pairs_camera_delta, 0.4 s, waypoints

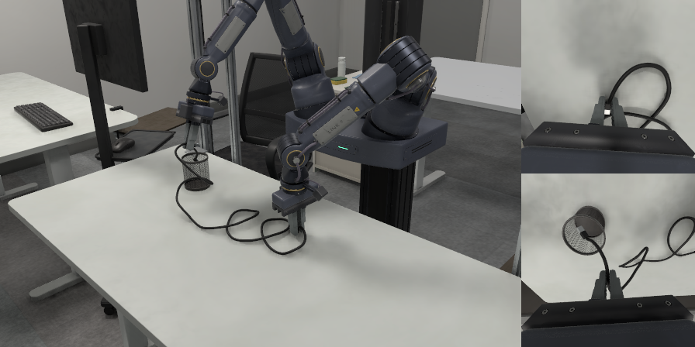R -208 -81 1472, -22 97 14, 72 26 -65, 6. L 93 140 1299, 8 86 50, -82 35 -46, 11. Camera 679, -4 -91 -41

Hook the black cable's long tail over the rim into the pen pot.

R: position x=+5 y=+24 z=+33 rotation rx=-0.1 ry=+0.0 rz=+0.0 grip=-6 | L: position x=-17 y=-4 z=+12 rotation rx=+0.0 ry=+0.0 rz=+0.0 grip=-11
